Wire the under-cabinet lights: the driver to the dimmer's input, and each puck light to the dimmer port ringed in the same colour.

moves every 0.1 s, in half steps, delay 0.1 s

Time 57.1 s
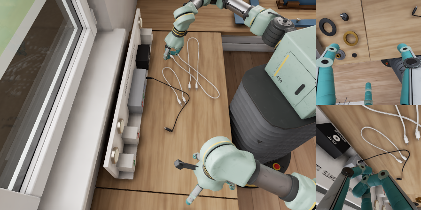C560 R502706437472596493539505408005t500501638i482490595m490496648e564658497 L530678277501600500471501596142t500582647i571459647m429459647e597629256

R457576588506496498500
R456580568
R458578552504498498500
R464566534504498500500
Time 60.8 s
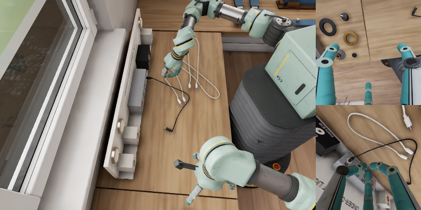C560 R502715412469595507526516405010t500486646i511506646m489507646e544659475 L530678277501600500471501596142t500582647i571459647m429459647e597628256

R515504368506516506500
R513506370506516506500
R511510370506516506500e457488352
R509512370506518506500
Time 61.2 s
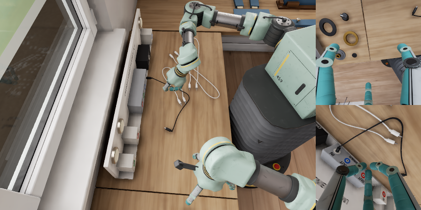C560 R504716389467593514515520403010t500486646i511506646m489507646e532658448 L530678277501600500471500596142t500582647i571459647m429459647e597628256

R509516370506518506500e477488346
R509522372506518506500
R509532374504516506500
R509542380504514506500
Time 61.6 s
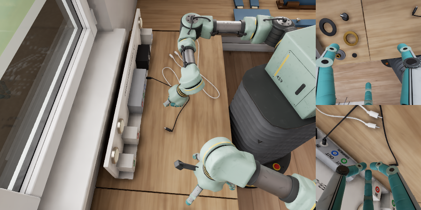C560 R505719369466592521505524403010t500486646i511506646m489507646e529657424 L530678276501600500471500596142t500582647i571459647m429459647e597629256

R509556400502510506500e511532376
R507562422502506504500
R504556450
R504546472
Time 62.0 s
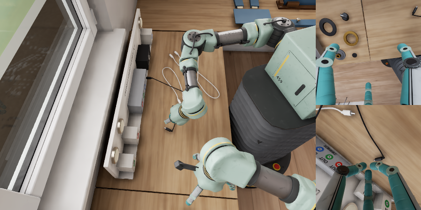C560 R505727354465590525499526403010t500486646i511506646m489507646e530661410 L530678276501600500471500596142t500582647i571459647m429459647e597628256

R502530488
R502514498
hold
hold
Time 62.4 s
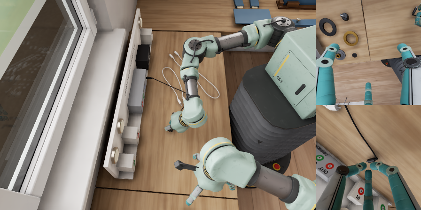C560 R506733350465590525498526403010t500486646i511506646m489507646e531665405 L530678276501600500471500596142t500582647i571459647m429459647e597628256

hold
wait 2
R500498506
hold
hold
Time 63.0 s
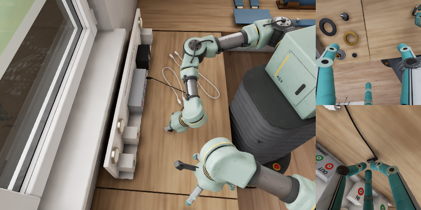C560 R506733350465590525498526403010t500486646i511506646m489507646e531665405 L530678276501600500471500596142t500582647i571459647m429459647e597628256

hold
hold
Ri486492491m493504500
hold
Ri486492490m492505500
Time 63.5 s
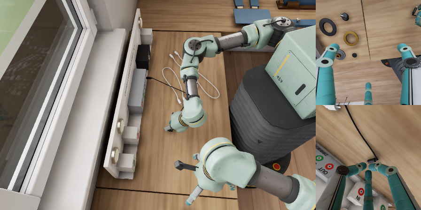C560 R506733351465590525498526403006t500486646i501501640m484509646e531665406 L530678276501600500471500596142t500582647i571459647m429459647e597628256

Ri487493489m493504501
Ri488493488m495503500
Ri489493487
Ri492495490
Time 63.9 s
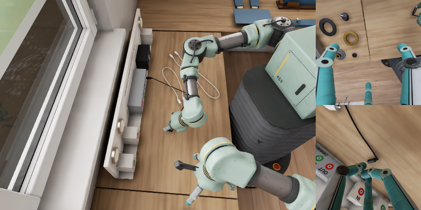C560 R506733351465590525498526403020t500486646i487493627m478513646e531665406 L530678276501600500471500596142t500582647i571459647m429459647e597628256

Ri495497491
Ri497499493
Ri499499494
Ri499499494
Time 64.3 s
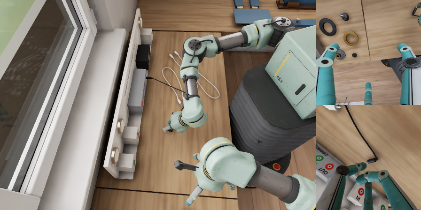C560 R506733351465590525498526403024t500486646i482490617m477513646e531665406 L530678276501600500471500596142t500582647i571459647m429459647e597628256

Ri499499494
Ri499500494
Ri500500494
R502502502498500500500i500500494
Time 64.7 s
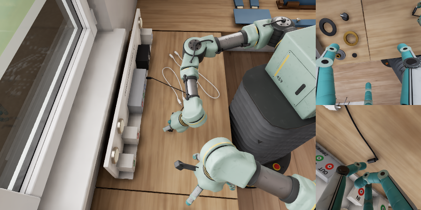C560 R506733351465590525498526403025t500486646i481489610m477513646e531665406 L530678276501600500471500596142t500582647i571459647m429459647e597628256

R502520504494500502500i500500494
R504542504490500504500i500500494
R504552504i501500494
R504550504494500504500i501500494
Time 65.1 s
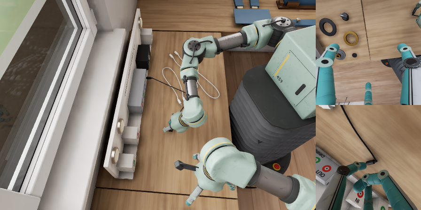C560 R506739351464591522498522403025t500486646i481489601m477513646e531670408 L530678276501600500471500596142t500582647i571459647m429459647e597628256

R502538502i501501494
R502526502
R502514502
R502506502
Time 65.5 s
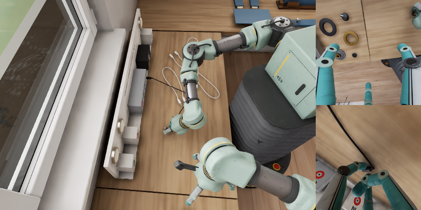C560 R506744351462590521498521402024t500486646i482490595m477513646e532674408 L530678276501600500471500596142t500582647i571459647m429459647e597628256

hold
hold
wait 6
R500498498
R500496496
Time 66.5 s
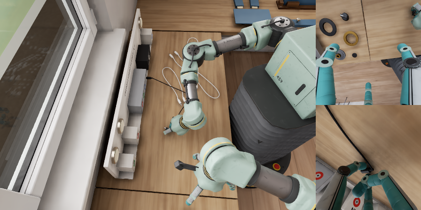C560 R506744351462590520498521402024t500486646i482490595m477513646e532674408 L530678276501600500471500596142t500582647i571459647m429459647e597628256

hold
hold
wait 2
Rm507496501
hold
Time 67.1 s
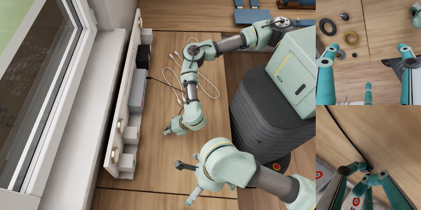C560 R506744350462590520498521402024t500486646i482490595m477513646e532674407 L530678276501600500471500596142t500582647i571459647m429459647e597628256

Rm507496501
Rm508495500
Rm509495499
Rm510494497
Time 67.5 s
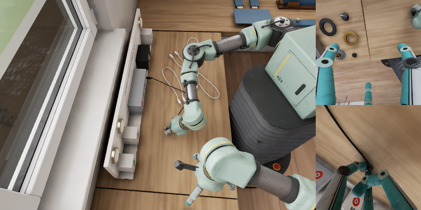C560 R506744350462590520498521402018t500486646i482490595m485509648e532674407 L530678276501600500471500596142t500582647i571459647m429459647e597628256

Rm511494496
R502500502m510494496
Rt500502500
R502500502t500503499m507495497
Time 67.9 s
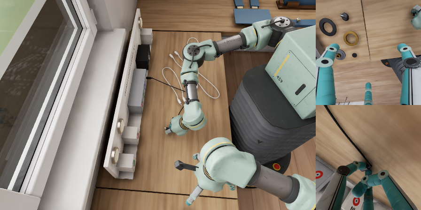C560 R506744350462590520498521402016t500484647i482490595m490506648e532674407 L530678276501600500471500596142t500582647i571459647m429459647e597628256

Rt500504499m506495497
hold
hold
R502494502
R500486502
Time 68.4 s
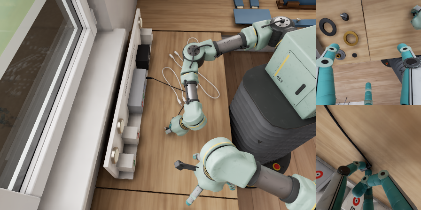C560 R506744350462590520498521402016t500484647i482490595m490506648e532674407 L530678276501600500471500596142t500582647i571459647m429459647e597628256

R500472502
R500460500
R502466500
R502478500
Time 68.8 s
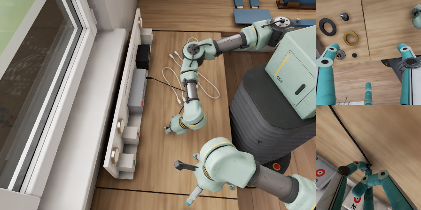C560 R505741350462590521498521402015t500484648i482490595m491507648e532672407 L530678276501600500471500596142t500582647i571459647m429459647e597628256

Rm504494497
hold
hold
hold
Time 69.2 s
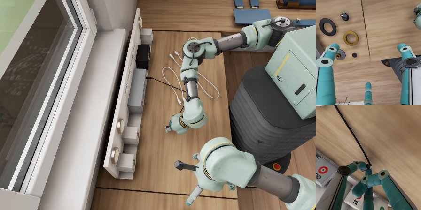C560 R505739350462590520498521402015t500484648i482490595m491506648e531670407 L530678276501600500471500596142t500582647i571459647m429459647e597628256

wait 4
Rm505496496
Rm509493493
Rm509493494
Rm506494496
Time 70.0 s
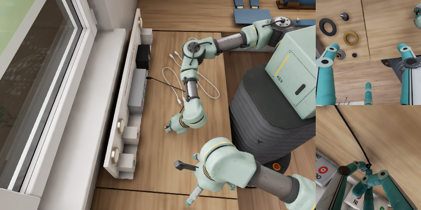C560 R505739350462590520498521402011t500486647i482490595m495504645e531670407 L530678276501600500471500596142t500582647i571459647m429459647e597628256

Rm503498498
hold
hold
hold
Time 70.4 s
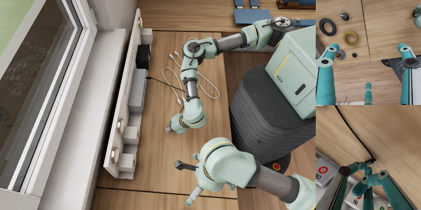C560 R505739350462590520498521402007t500487646i482490595m499501642e531670407 L530678276501600500471500596142t500582647i571459647m429459647e597628256

hold
Rt500489501m492504501
Rm492505501
Rt500489500m491505502
Rt500489500m489506503
Rt500489499m489506503
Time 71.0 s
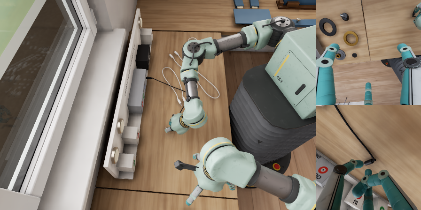C560 R505739350462590520498521402022t500475647i482490595m490506644e531670407 L530678276501600500471500596142t500582647i571459647m429459647e597628256

Rt500493499
Rt500498498
Rt500502498
Rt500503498
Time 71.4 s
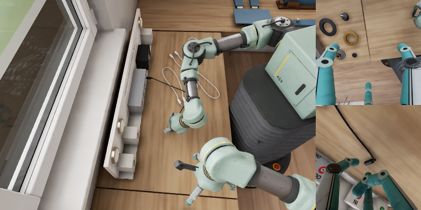C560 R505739350462590520498521402034t500468645i482490595m481511646e531670407 L530678276501600500471500596142t500582647i571459647m429459647e597628256

Rt500503498
Rt500503497
Rt500503497
Rt500504497
Rt500504498
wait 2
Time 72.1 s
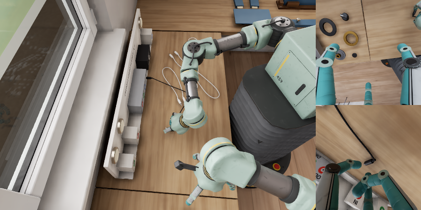C560 R505739350462590520498521402029t500475640i482490595m481511646e531670407 L530678276501600500471500596142t500582647i571459647m429459647e597628256

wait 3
R502500504492492500500
R504504506484484502500
R506506508476478504500
R506506508474476504500
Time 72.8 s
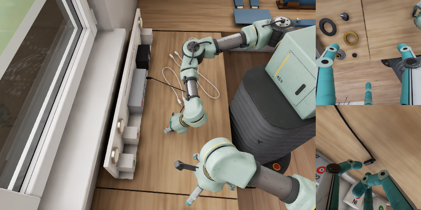C560 R506739350462591516501518402029t500475640i482490595m481511646e531671410 L530678276501600500471500596142t500582647i571459647m429459647e597628256

R506508506472474504500
R506508506474476504500
R504514504480482504500
R504520504
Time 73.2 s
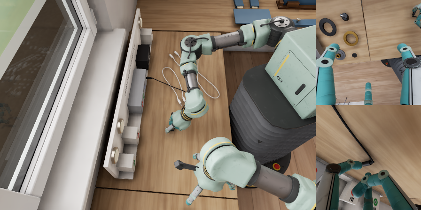C560 R506741350459591498514504401029t500475640i482490595m481511646e531676421 L530678276501600500471500596142t500582647i571459647m429459647e597628256

R502522502
R502516500
hold
hold
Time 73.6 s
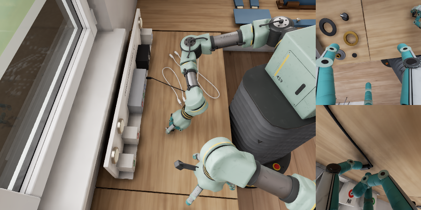C560 R507744350458590492518499402029t500475640i482490595m481511646e531680425 L530678276501600500471500596142t500582647i571459647m429459647e597628256

R502500502
hold
hold
hold
hold
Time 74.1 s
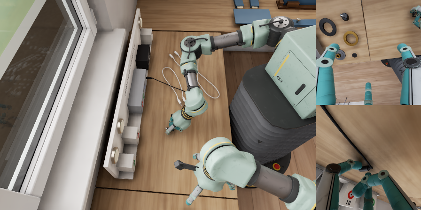C560 R507745350458590492518499402029t500475640i482490595m481511646e531680425 L530678276501600500471500596142t500582647i571459647m429459647e597628256

hold
hold
hold
hold
hold
R500500500
hold
hold
R502498502
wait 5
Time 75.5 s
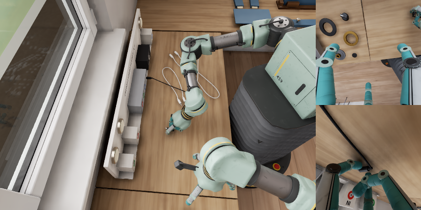C560 R507745350458590492518499402029t500475640i482490595m481511646e532681425 L530678276501600500471500596142t500582647i571459647m429459647e597628256

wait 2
Rt500512501m507496501
Rt500510503
Rt500511503m507496501
Rt500511501m508495499
Rt500513499m509495499
